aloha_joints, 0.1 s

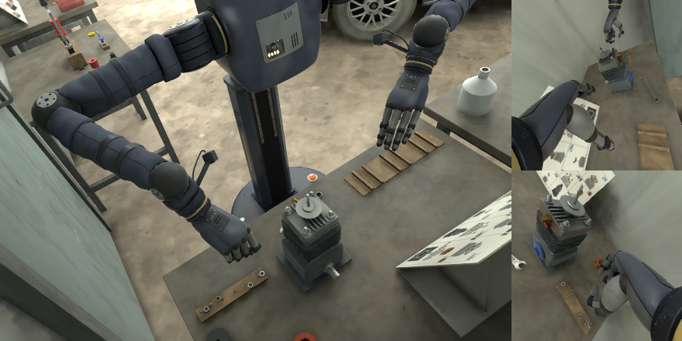R joints 109 89 -122 117 84 -42 0, 458 -366 184, 0 -1 -100, 88 47 -1, 12, tips 17 28 106, 18 66 108, 6 44 74, -10 40 66, -22 39 60. L joints 82 57 -86 126 82 -43 9, 440 75 248, 3 -19 -98, -47 87 -18, 96, tips 15 14 122, 21 -109 123, 4 -109 124, -13 -109 121, -28 -107 100. Torso joints 704. Base. Camera 896 -456 894, -63 25 -74, 52 84 -16
[1.440, 0.992, -1.505, 2.191, 1.424, -0.749, 0.162, 1.00, 0.015, 0.014, 0.122, 0.021, -0.109, 0.123, 0.004, -0.109, 0.124, -0.013, -0.109, 0.121, -0.028, -0.107, 0.100, 1.908, 1.546, -2.124, 2.036, 1.472, -0.736, 0.006, 0.12, 0.017, 0.028, 0.106, 0.018, 0.066, 0.108, 0.006, 0.044, 0.074, -0.010, 0.040, 0.066, -0.022, 0.039, 0.060, 0.704, 0.000, 0.000, 0.000]

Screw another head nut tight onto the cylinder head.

[1.440, 0.991, -1.505, 2.190, 1.425, -0.749, 0.161, 1.00, 0.015, 0.015, 0.122, 0.021, -0.108, 0.123, 0.004, -0.109, 0.124, -0.013, -0.110, 0.121, -0.028, -0.107, 0.099, 1.882, 1.525, -2.123, 1.958, 1.676, -0.723, -0.313, 0.12, 0.017, 0.028, 0.106, 0.018, 0.066, 0.108, 0.006, 0.044, 0.074, -0.010, 0.040, 0.066, -0.021, 0.039, 0.060, 0.704, 0.000, 0.000, 0.000]
